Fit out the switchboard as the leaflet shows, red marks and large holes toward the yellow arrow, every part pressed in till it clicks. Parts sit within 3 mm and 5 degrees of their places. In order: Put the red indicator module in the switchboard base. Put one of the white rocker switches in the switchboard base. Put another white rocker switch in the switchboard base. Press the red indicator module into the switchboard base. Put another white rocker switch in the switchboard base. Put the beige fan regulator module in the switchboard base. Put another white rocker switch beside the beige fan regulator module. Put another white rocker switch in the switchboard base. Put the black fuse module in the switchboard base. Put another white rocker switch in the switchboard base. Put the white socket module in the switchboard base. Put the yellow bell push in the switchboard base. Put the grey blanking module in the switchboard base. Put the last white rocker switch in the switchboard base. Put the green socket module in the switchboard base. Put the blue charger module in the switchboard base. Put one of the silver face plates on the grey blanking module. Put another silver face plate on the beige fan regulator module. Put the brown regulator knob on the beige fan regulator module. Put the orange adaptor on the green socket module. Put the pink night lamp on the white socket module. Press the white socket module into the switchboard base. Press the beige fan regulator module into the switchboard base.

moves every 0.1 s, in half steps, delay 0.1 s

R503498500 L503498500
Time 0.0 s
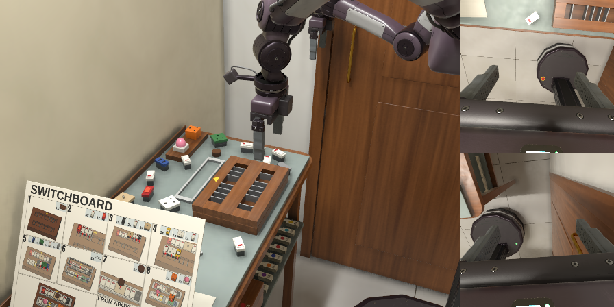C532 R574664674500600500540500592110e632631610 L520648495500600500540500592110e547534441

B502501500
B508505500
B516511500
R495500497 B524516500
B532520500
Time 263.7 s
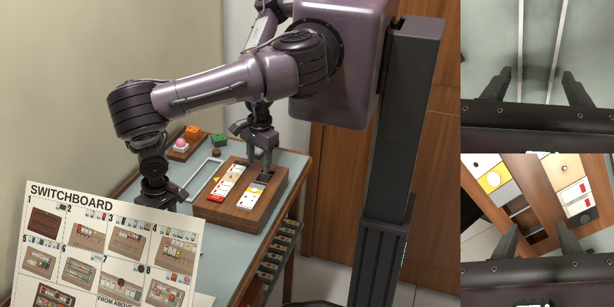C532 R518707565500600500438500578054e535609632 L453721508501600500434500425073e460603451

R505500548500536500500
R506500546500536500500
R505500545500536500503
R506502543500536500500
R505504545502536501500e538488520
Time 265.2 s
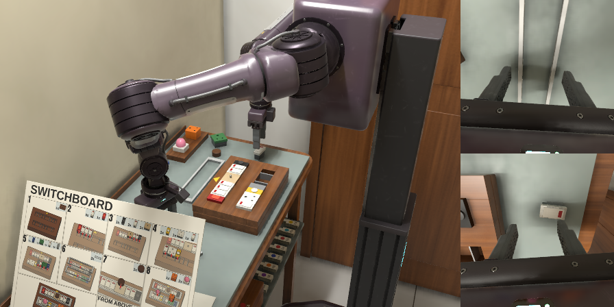C532 R521711603500600499537500593057e569603646 L453721508501600500434500425073e460603451

R503532530500526500504
R503524517502514501504e494504498
R501512506502506501504
R500502500500502500497
R501500498500500500500
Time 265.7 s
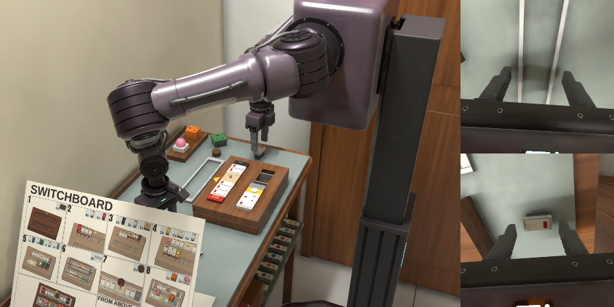C532 R521717608500600500550500587058e570604646 L453721508501600500434500425073e460603451

hold
R503498500
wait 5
R501498496
hold
hold
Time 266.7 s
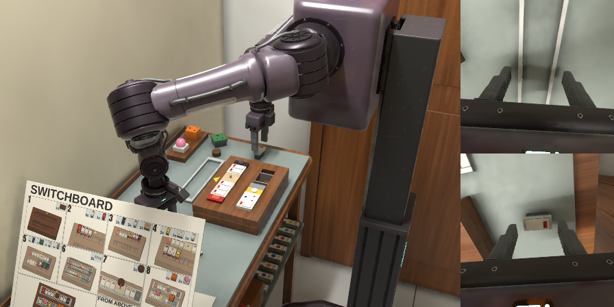C532 R521716608500600500549500587058e570604646 L453721508501600500434500425073e460603451

hold
R503506500
R504512498
R504516498
R503514500502502501500
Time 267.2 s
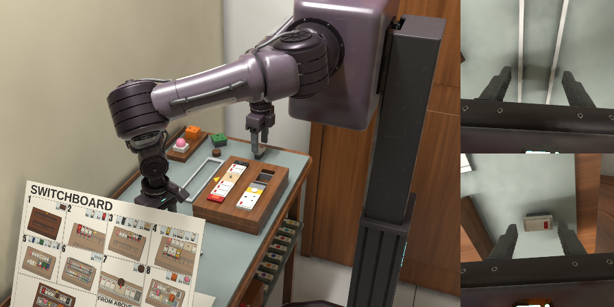C532 R522718608500600500549500587058e569606646 L453721508501600500434500425073e460603451

R501514498
R502514497500500500500
hold
hold
hold
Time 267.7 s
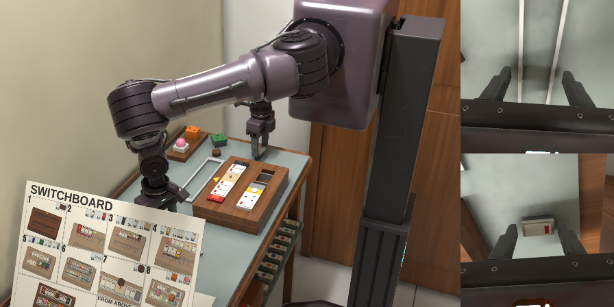C532 R522722608500600500550500587058e569607645 L453721508501600500434500425073e460603451

R501498498500500500460
R501500498500500500460
R500500500500500500460
R503498500500500500460
R503498500502500501460
R501498498502500501490
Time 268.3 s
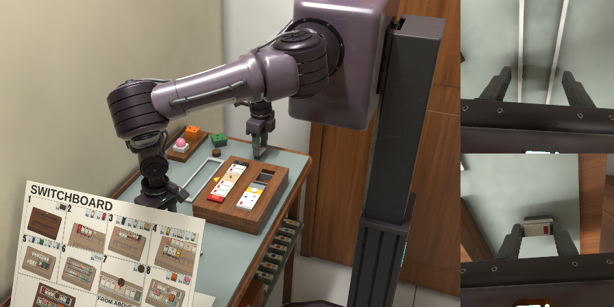C532 R522722608500600500550500587044e569607645 L453721508501600500434500425073e460603451

R501498498500500500490
R501498498500500500490
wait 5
R501478496500490500500
R503456490500480500500
R502456480500472500500
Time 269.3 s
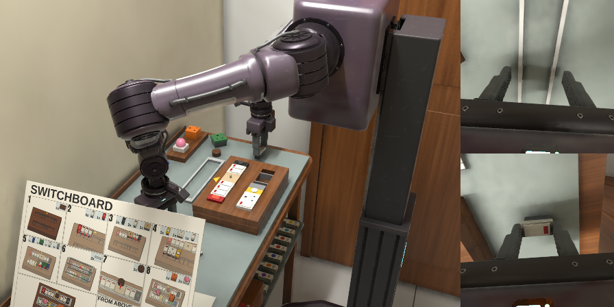C532 R522718607500600500545500589044e570605646 L453721508501600500434500425073e460603451

R502464470500468500500
R503468465500464500500
R504468464501464498500e476490500
R504468464501464498500
R501468464500464500500
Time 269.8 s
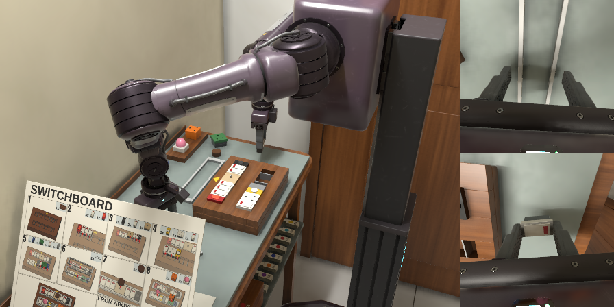C532 R522709599500600500515500599044e566603646 L453721508501600500434500425073e460602451

R502478460500464500500
R500488456500462500500
R499494453500462500500e452504488
R499496453500464500500
R501498454500464500500
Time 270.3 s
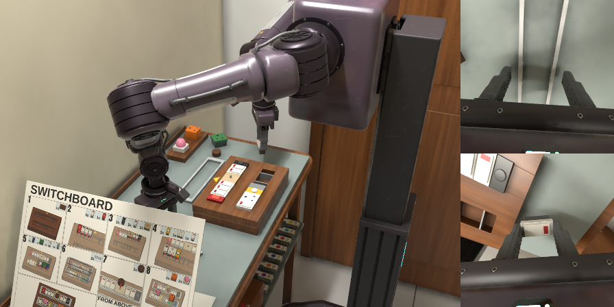C532 R522705587500600500479499598044e556603643 L453721508500600500434500425073e460602451

R503498455500464500500
R503498455500464500500
R501498454500464500500
R498498454500464500500e447506474
R498498454500464500500
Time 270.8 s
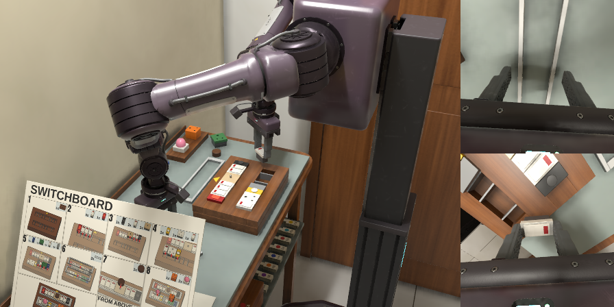C532 R522704575500600500447500585044e543606638 L453721508500600500434500425073e460603451

R499498453500464500500
R501498451500464500500
R499498453500464500500
R498498454500464500500
R495500452498464499500
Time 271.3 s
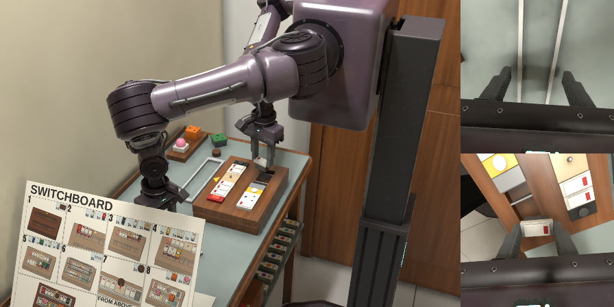C532 R521704562500600500421500562044e530609629 L453721508501600500434500425073e460603451

R494504454498466499500
R494506464499472502500e469502468
R496508475499480502500
R499506487499490502500
hold
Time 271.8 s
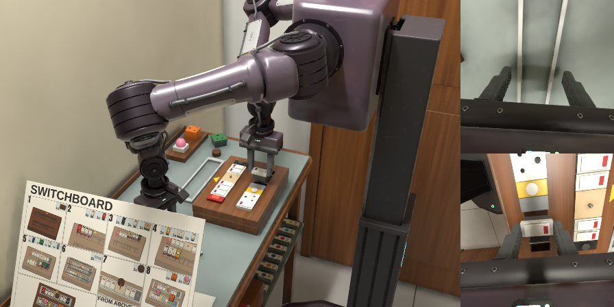C532 R519706552500600500408500540044e523610621 L453721507501600500434500425073e460603451

R504498501500500500500
hold
hold
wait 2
R502500501
R502500504
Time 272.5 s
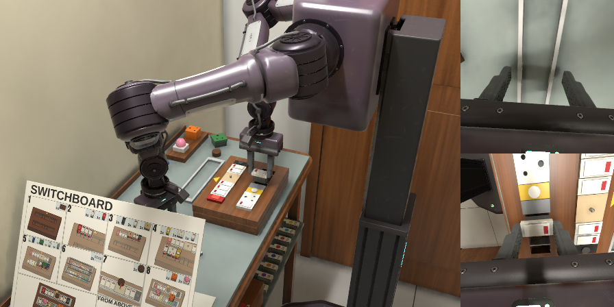C532 R519706552500600500408500539044e523610621 L453721508501600500434500425073e460603451

hold
hold
hold
R503502500
R504506501501498498500
R504512501
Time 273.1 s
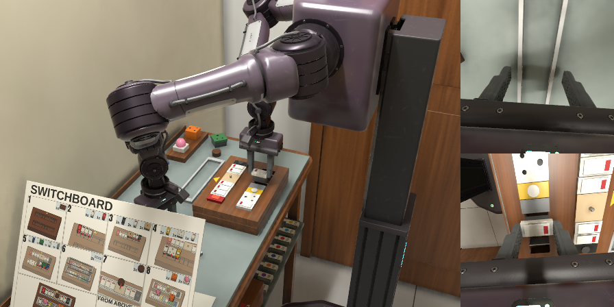C532 R519706552500600500408500539044e523611621 L453721508501600500434500425073e460603451

R502512501500500500500
R502508501
hold
hold
hold
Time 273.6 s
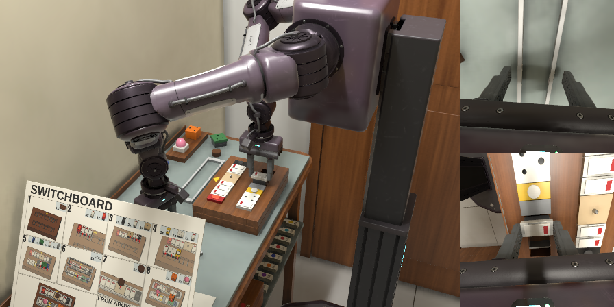C532 R519709553501600500408501539044e523612621 L453721508501600500434500425073e460603451

R503500500
R503502500
R503506500
R503506500
R503506500
R503506500
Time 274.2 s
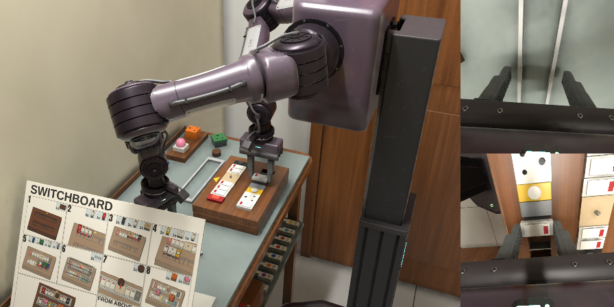C532 R519710552500600500408500539044e524613620 L453721508501600500434500425073e460603451

hold
hold
hold
R503504502
R503510502500502500500
R503512502
